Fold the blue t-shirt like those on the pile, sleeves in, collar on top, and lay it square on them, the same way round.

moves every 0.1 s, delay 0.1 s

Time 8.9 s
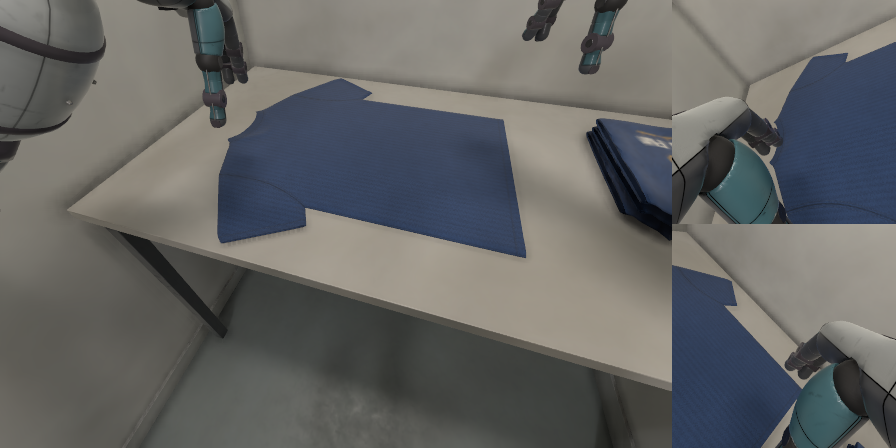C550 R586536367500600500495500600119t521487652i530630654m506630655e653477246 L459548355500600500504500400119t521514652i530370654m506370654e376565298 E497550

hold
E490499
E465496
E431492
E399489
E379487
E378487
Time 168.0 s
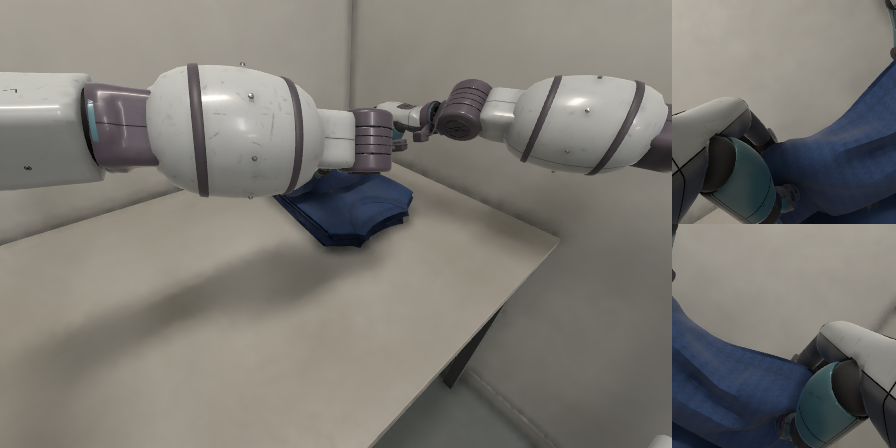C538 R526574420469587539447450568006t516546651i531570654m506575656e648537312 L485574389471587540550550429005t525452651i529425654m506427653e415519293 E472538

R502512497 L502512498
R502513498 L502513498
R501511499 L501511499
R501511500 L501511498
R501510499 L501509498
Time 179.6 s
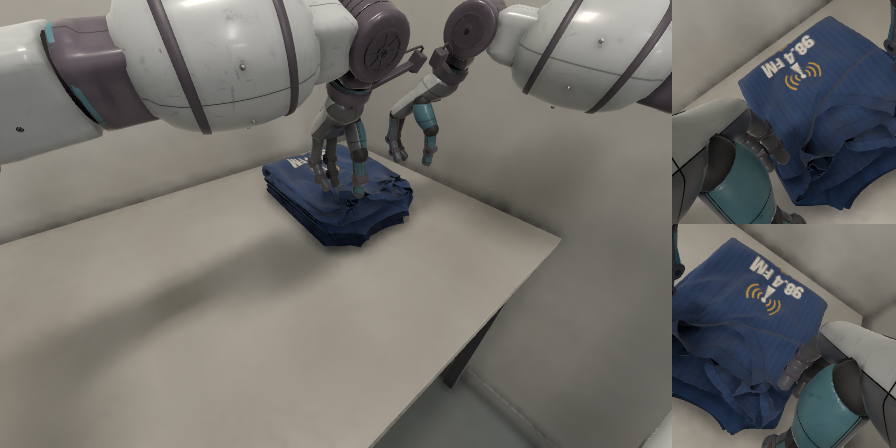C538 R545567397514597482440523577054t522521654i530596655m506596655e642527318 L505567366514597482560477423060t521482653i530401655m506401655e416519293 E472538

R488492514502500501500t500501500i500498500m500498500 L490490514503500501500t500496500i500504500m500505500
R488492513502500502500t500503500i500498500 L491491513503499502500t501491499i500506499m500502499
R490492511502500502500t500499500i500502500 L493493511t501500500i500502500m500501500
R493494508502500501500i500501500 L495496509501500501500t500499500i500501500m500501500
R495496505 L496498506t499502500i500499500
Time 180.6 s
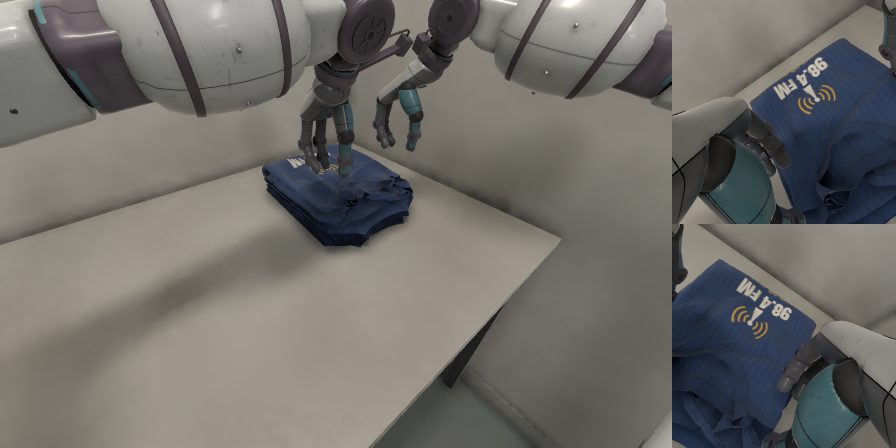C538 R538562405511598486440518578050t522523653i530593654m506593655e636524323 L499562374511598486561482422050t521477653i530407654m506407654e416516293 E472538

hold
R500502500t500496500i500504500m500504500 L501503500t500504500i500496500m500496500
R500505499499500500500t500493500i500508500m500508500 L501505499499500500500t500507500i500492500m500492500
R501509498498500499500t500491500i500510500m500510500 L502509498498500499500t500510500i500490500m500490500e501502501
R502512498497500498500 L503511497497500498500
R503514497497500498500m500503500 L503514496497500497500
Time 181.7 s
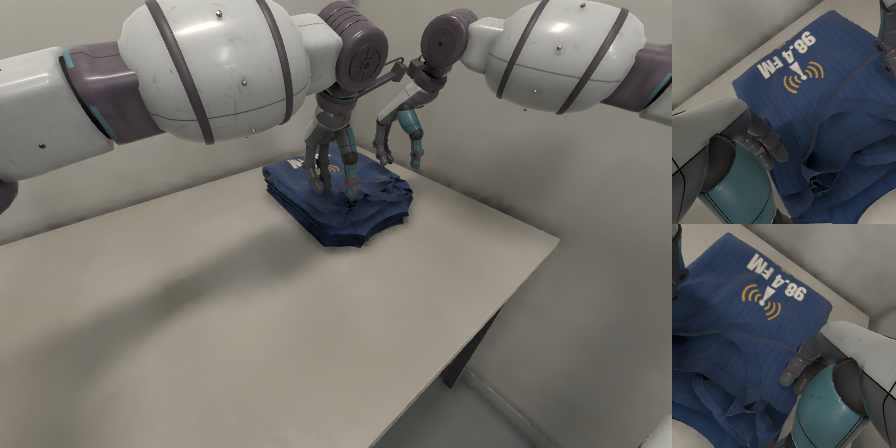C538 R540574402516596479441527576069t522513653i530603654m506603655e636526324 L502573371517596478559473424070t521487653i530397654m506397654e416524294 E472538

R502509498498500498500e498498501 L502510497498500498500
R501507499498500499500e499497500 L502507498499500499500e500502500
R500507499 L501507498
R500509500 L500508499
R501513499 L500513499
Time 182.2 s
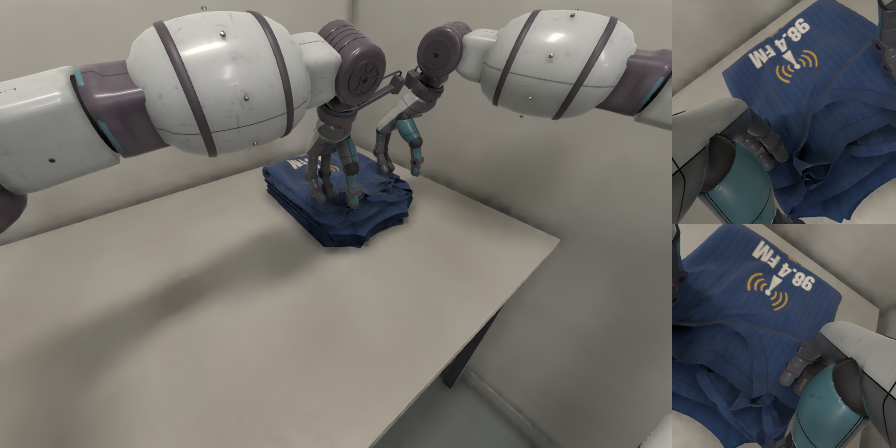C538 R541579401518595475441531575069t522513653i530603654m506603655e635527325 L503579370519595476559470425070t521487653i530397654m506397654e415527294 E472538

R500510501 L500511501
R500508501 L500509500
R500506500 L500506499
R502503497 L501502498
R504501495 L503500497
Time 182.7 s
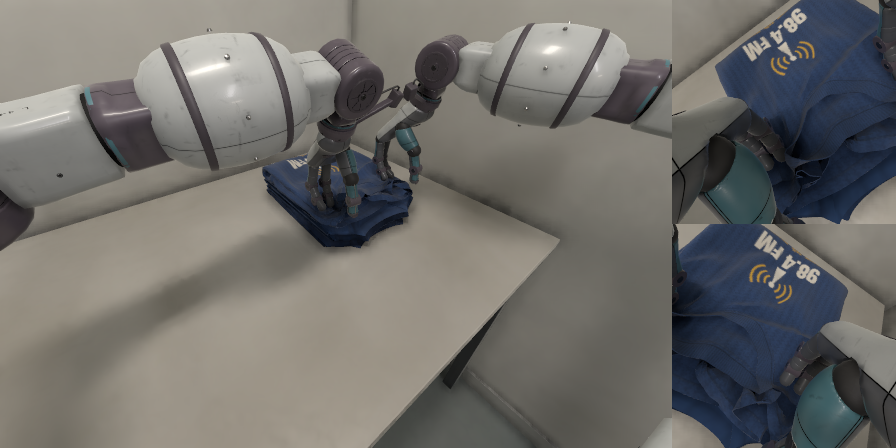C538 R541583401518595475441531575069t522513653i530603654m506603655e635528324 L503583369519595476559470425070t521487653i530397654m506397654e415530294 E472538

R505500495 L504500496
R504500495 L504500496
R504500495 L504500496
R503500495 L504500495
R503500496 L504500495
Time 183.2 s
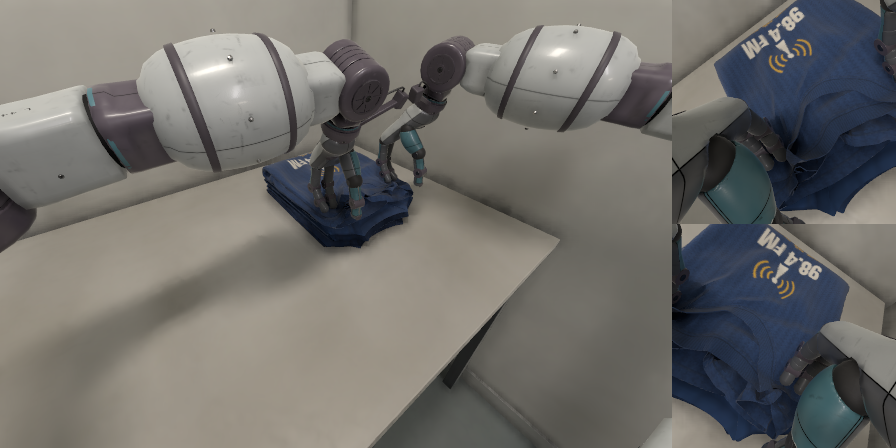C538 R543583399518595476441531575069t522513653i530603654m506603655e638529322 L505583368519595476559470425071t521487653i530397654m506396654e415530294 E472538

R504500495 L504500495
R504500495 L504500495
R504500496 L504500495
R503499496 L504500496e501497500
R503500496 L504500496e501497500
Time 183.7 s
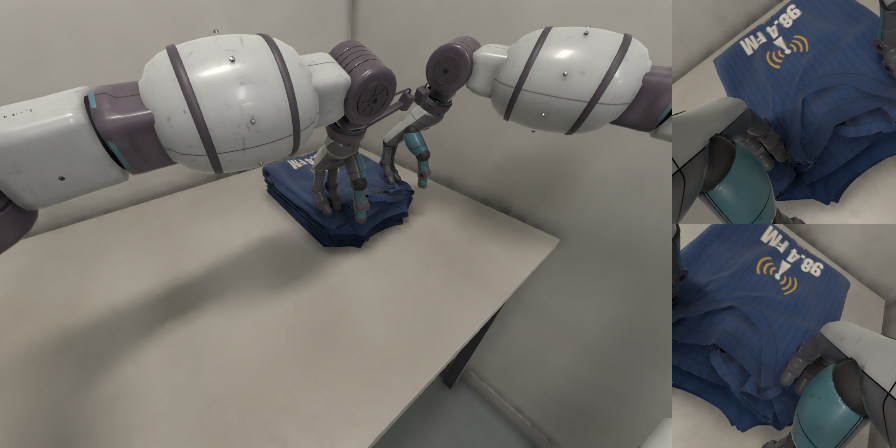C538 R545583396518595476441531575069t522513653i530603654m506603655e640530320 L507583365519595476559470425071t521487653i530397654m506396654e415530294 E472538

L503500497e500498500
hold
R500500500
hold
hold
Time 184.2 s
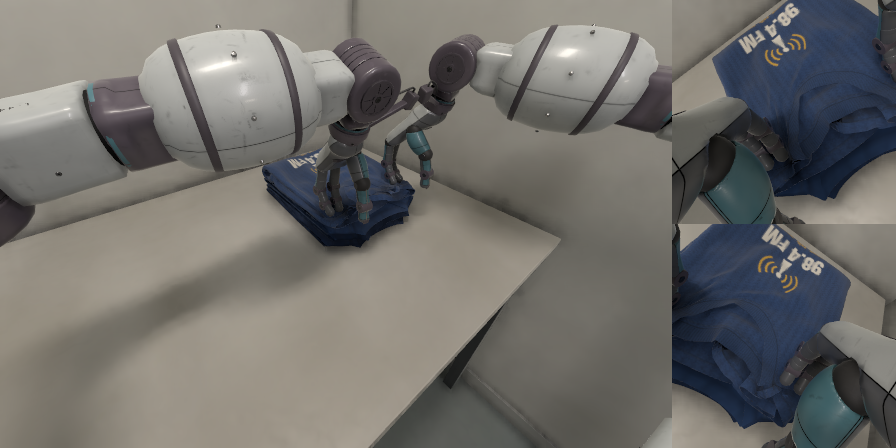C538 R545582395518595476441531575069t522513653i530603654m506603655e641530319 L508582364519595476559470425071t521487653i530397654m506396654e416529294 E472538

hold
R501496501500501499500e499495500 L498496499499501500500
R502491502 L496491497
R501487502 L497487498
R500488501 L499488500
R498492502 L498492504
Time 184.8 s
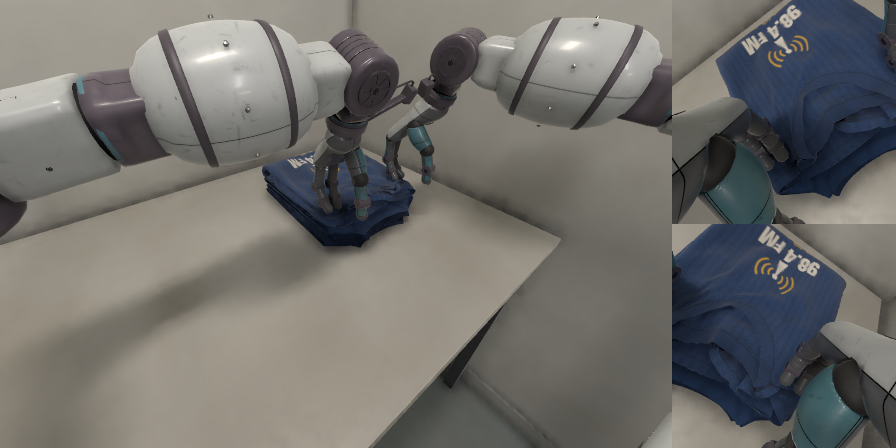C538 R546579396519595475442531575069t522513653i530603654m506603655e641528320 L507579363518595475558469425071t521487653i530397654m506396654e415527294 E472538

R496498504 L496497506
R494501506 L495500508
R494501506 L495500508
R494500505 L495500508
R495500504 L496500507
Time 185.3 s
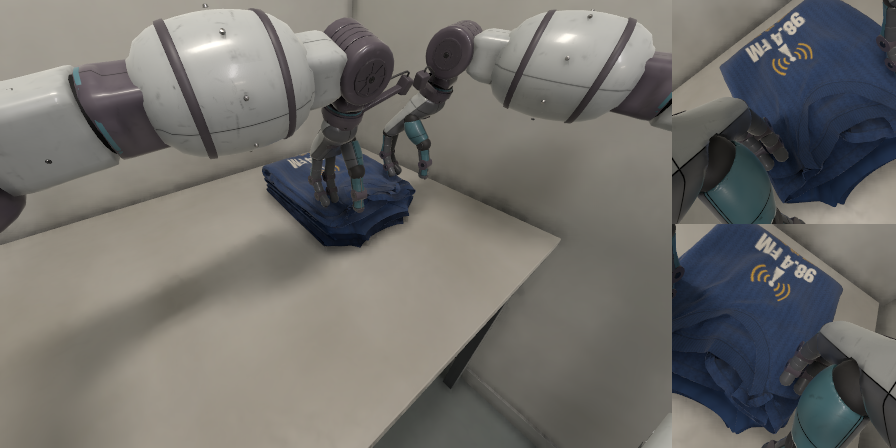C538 R544577398519595475442531575069t522513653i530603654m506603655e638527322 L505577366518595475558469425071t521487653i530397654m506396654e415527294 E472538

R497504503 L497503504
R499508502 L499507502
R499510502 L499509501
R499509501 L500509501e498502499
R499508501 L499508501
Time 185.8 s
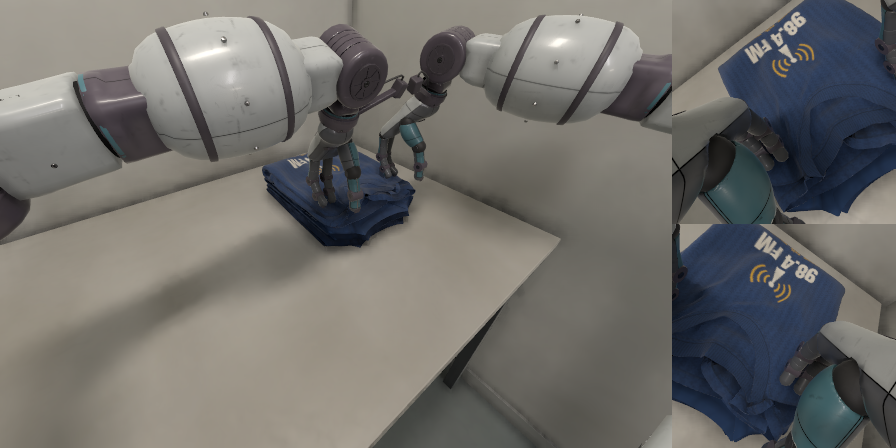C538 R542580399519595475442531575069t522513653i530603654m506603655e637528323 L504579368518595475558469425071t521487653i530397654m506396654e415528294 E472538

R499507500 L499507501
R500505500
hold
L500500500
hold
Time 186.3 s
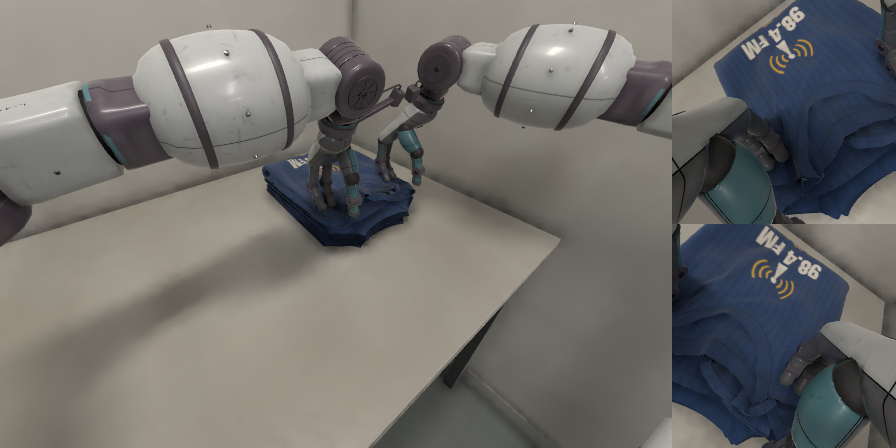C538 R542583400519595475442531575069t522513653i530603654m506603655e637528323 L503582368518595475558469425071t521487653i530397654m506396654e415529294 E472538

hold
L500501500
R500501500i500500501
L500501500
R500501500 L500501500
R500501500
R500502500 L500502500
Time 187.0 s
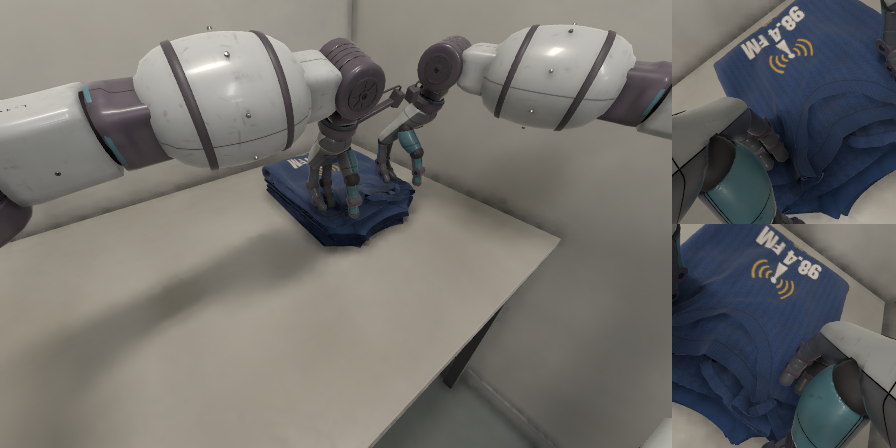C538 R542583400519595475442531575070t522513653i530603655m506603655e637529323 L503583368518595475558469425071t521487653i530397654m506396654e415530294 E472538

hold
Ri500500499
R500500500
L500501500
R500501500
hold
R501501499 L501501499i500500501m501501501
R503501497 L502501497
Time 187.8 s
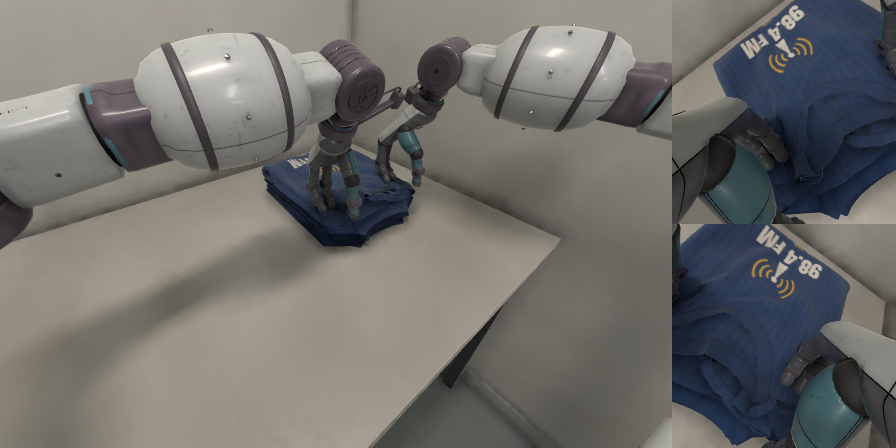C538 R542584400519595476442531575069t522513653i530603654m506603655e637529323 L503583368518595475558469425070t521487653i530397654m506396654e415530294 E472538

R503501496 L503501496
R503500496 L504501496
R503501496 L504501496i501502500
R503501496 L504501496m499500499
R503501496 L503501496
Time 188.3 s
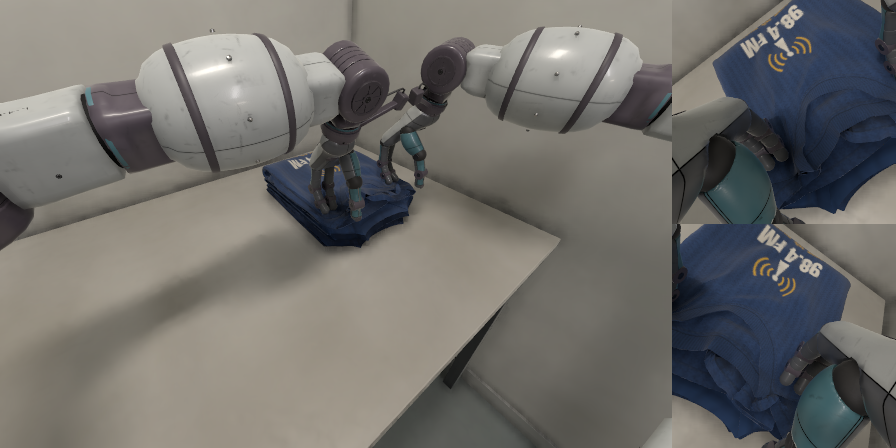C538 R543584398519595476442531576070t522513653i530603654m506603655e638529322 L505583367518595475558469425071t521488653i530396655m507397655e415530294 E472538

R503500496m500501499 L503501496i500502499
R504501496i500500501 L503501496
R503501497 L503500496
R502501498 L502500498i499500500
Ri500498500m500499500 L501500499
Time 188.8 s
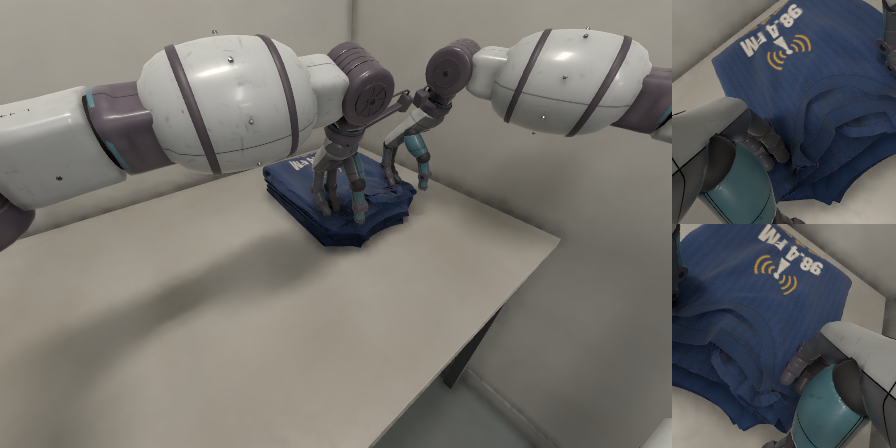C538 R545584396519595476442531576071t522513653i530605655m506604654e640530320 L506584365518595475558469425070t521488653i530398654m506397654e415530294 E472538

Rm500499501 Li499499500
hold
Ri500498500 Li500499500
hold
Ri500498500
hold
Lm500500501
hold
hold
Ri500498499 Lm501500500
Li501499501
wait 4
Ri500500501 Li500500499
Lm499500499
Rm500500499 L501501500
R501501498 L502501499i499500500m499500500
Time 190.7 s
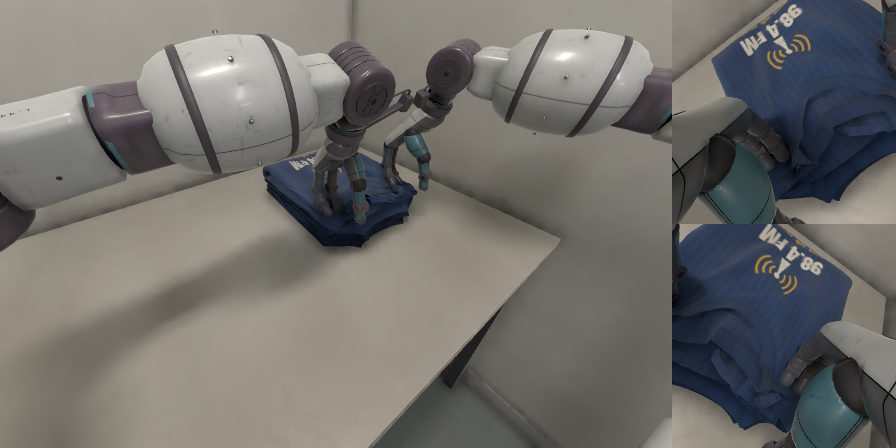C538 R545584396519595476442531576069t522513653i530603655m506603655e640530320 L506583364518595475558469425071t521488653i530397655m506397655e415530294 E472538

R502501497i501500500 L502501498
R503501497 L502500497
R503501497m500500501 L502501497
R503501497 L503501497
R502501497i500499500 L503501497
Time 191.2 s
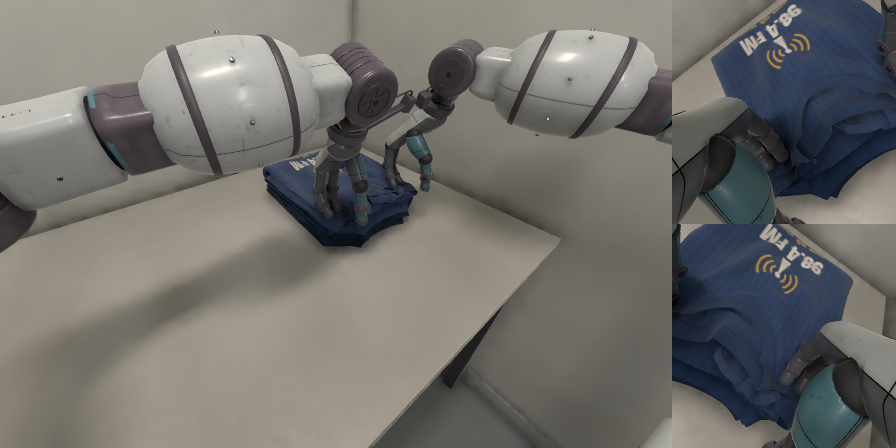C538 R546584395519595476442531576070t522513653i531604655m506603654e641531319 L507584364518595475558469425071t521488653i529396655m505396654e415530294 E472538

R502501497i499499500 L503501497m501501500
R503501497 L502501497
R503501497 L502501497i501501500
R503501497 L502500497
R502501497i500498500 L503501497i501502500
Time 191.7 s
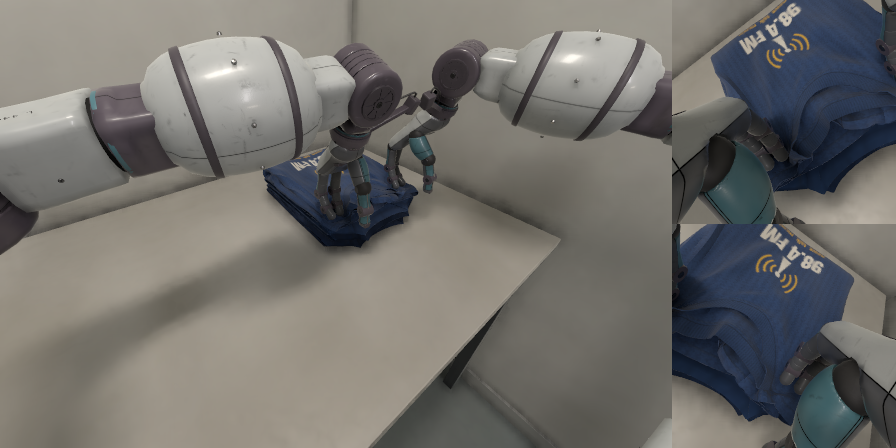C538 R547584393519595476442531576070t522513653i530604655m506603655e643531318 L508584362518595475558469425071t521488653i529396655m506397655e415531295 E472538

R502501497 L503501497
R503501497i500497499 L503501497
R503501497 L502500497m499500500
L502501498
R501500499 L501501499i499501500
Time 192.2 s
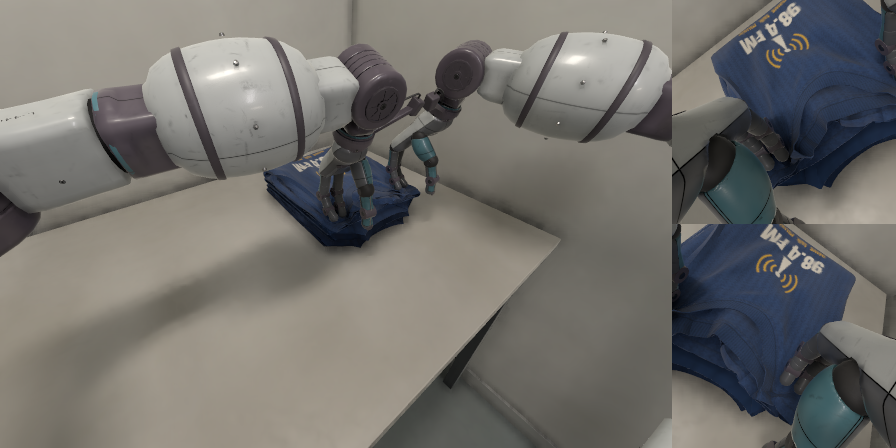C538 R548584392519595476442531576070t522513653i530603654m506603655e644532316 L509584361518595475558469425071t521488653i530397655m506397655e416531295 E472538

hold
Ri500499501
Li500502500
hold
R501498500 L501498499
R501494500 L501494499
R500489500 L501489499m501500500
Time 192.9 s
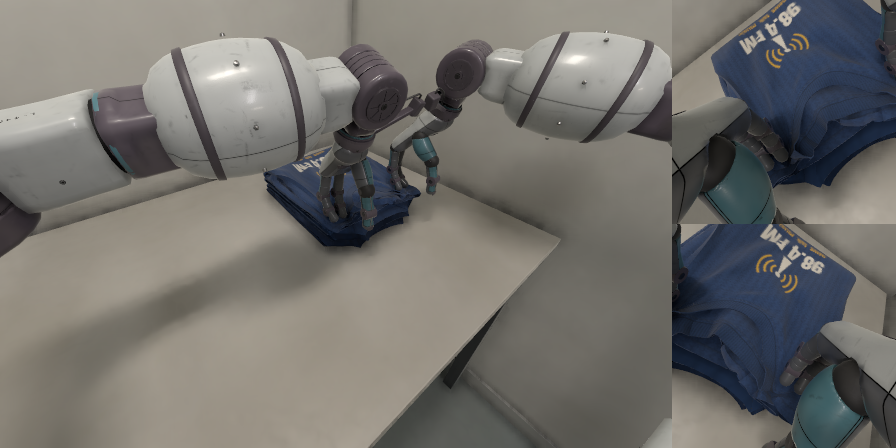C538 R548584391519595476442531575070t522513653i530603655m506603655e644532316 L510584360518595475558469425070t521488653i530397654m505397654e416531295 E472538

R499486499 L500485500
R499484499i500501500 L500483500i500499500
R500483500t500499501 L500483500i500498500m500499500
R500479500t500496501i500505500m500504500 L500481499t500503500i500495500m500496500e500479497
R499476498t500499500i500501500m500501500 L499477497t501500500i500499500m499499500e498468494
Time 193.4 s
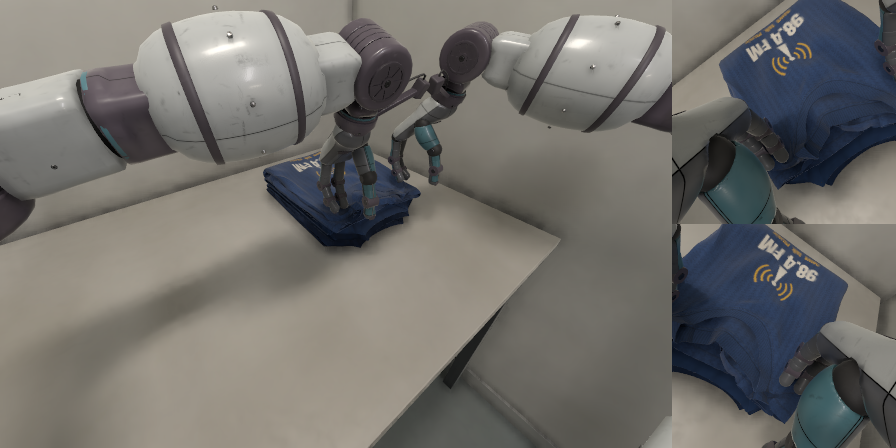C538 R548577391519595475442531575070t522513653i530603655m506603655e644531317 L510576360518595475558469425070t521488653i530397654m506397655e416527294 E472538

R500473496t500497500i500504500m500503500e498491501 L499472496t500503500i500497500m500497500e499468494
R500472496m500502500e499491500 L499472496t500501500i500499500m499500500e500478495
R500473496t500494500i500506500m500506500e499491500 L498473496t500504500i500496500m500496500e499483496
R501479495t500499500i500501500m500502500e499497501 L497479494t500500501i501500500m500499500e498482494
R501479496t500496500i500503500m500504500e499497501 L498477494t500503500i500497500m500497500e498479493
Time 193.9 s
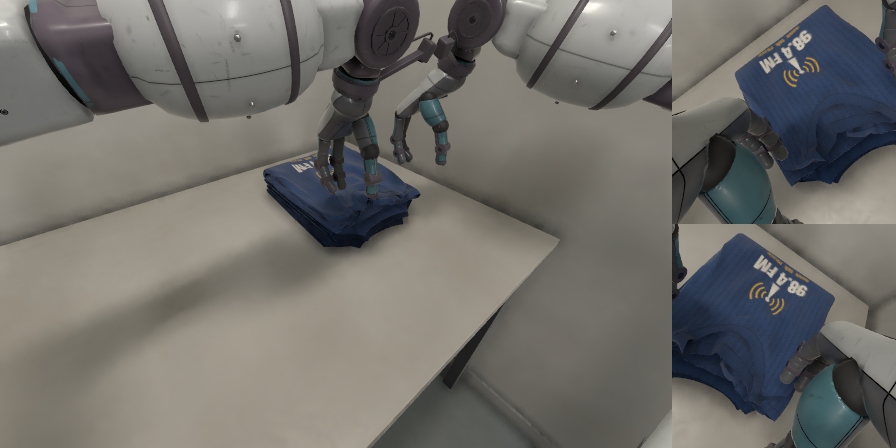C538 R548564390519595476442531576079t522508654i530608655m506608655e643528318 L509564358518595475558469425076t521490653i530393655m506394654e416515292 E472538

R501479495m500502500 L498478492t500501500i500499500m500499500e498483494
R500477495t500494500i500506500m500505500 L498477493t500504500i500496500m500496500e497479492
R500478495t500492500i500508500m500507500e497499503 L497479493t500507500i500494500m500493500e498472489
R501483497t500490500i500510500m500510500e497502503 L498483495t500510500i500491500m500491500e499476491
R502491498t500489500i500508500m500511500 L500490497t500511500i500489500m500489500e501488496
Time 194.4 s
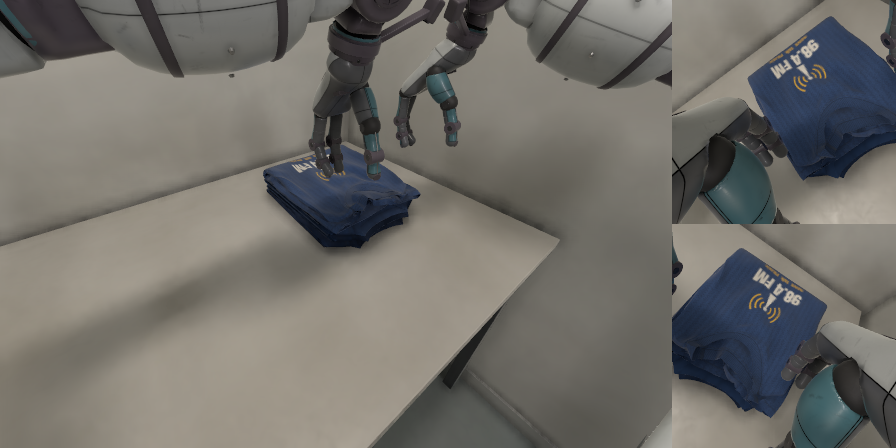C538 R549552387519595476442531576092t521502654i530614655m506614655e642526318 L508552355519595475558469425086t521495653i530389655m506389655e415503288 E472538

R501495500t500490499i500510500m500511500 Lt500511500i500489500m500489500e501495499
Rt500492498i500508499m500509500 Lt500510499m500489500
Ri500507499 L500500500t501508499i500495500m500491500
Li500495499
hold
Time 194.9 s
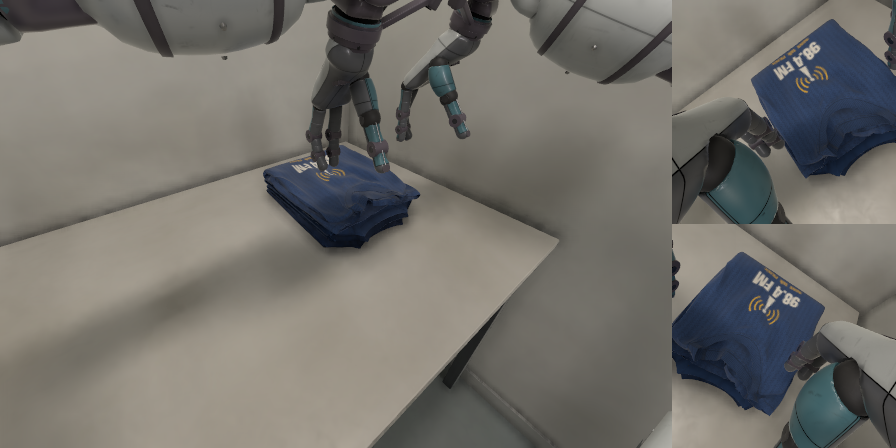C538 R549551387519595475442531575119t521487652i530629654m505629655e642527318 L508550354518595475558469425118t521511653i530374655m505372655e415500287 E472538

Lt500501500
hold
hold
hold
R500499497 L501499497
R501498493 L502498493
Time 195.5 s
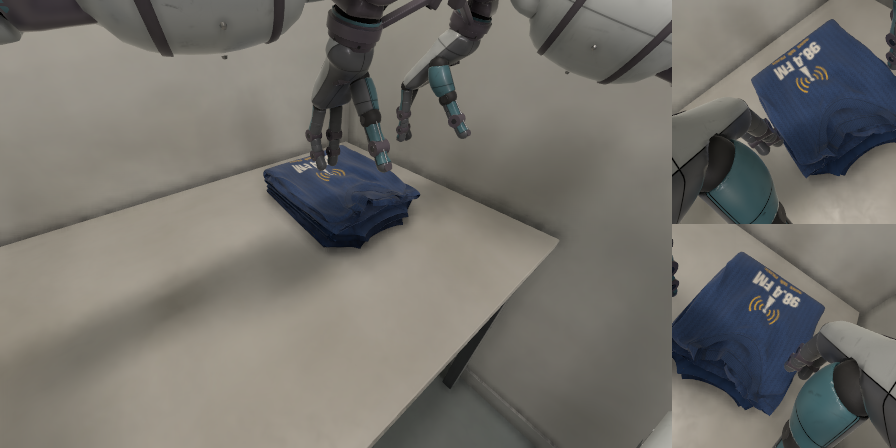C538 R549550387519595475442531575119t521486652i530628654m505630655e642527318 L508550354518595475558469425119t521514652i530371654m505370655e415500287 E472538

R502496488 L503496486
R502494484 L504494480
R502492480 L504492475
R502490478 L504492473e494492493
R503490477 L504491471e494491492
